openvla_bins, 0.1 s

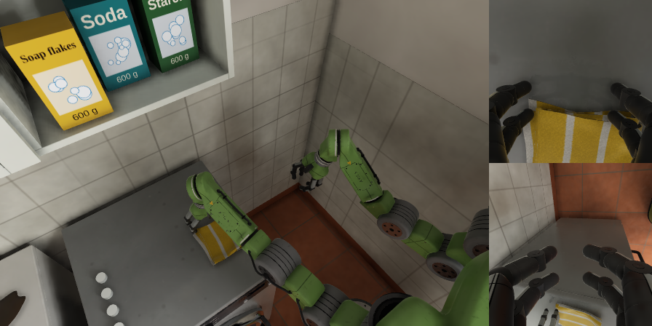R 211 62 1086, -28 49 83, 52 80 -30, 28, tips 18 -22 147, 18 22 147, -18 22 147, -18 -22 147. L -147 207 1094, -7 54 84, 80 -46 37, 89, tips 19 53 147, 18 -52 147, -18 -53 146, -18 55 147. Camera 1000, -3 -63 -78

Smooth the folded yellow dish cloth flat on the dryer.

128 128 128 128 128 128 58 128 128 128 128 128 128 128 128 128 128 128 128 130 127 123 128 131 127 167 128 125 128 128 131 128 128 132 128 128 125 128
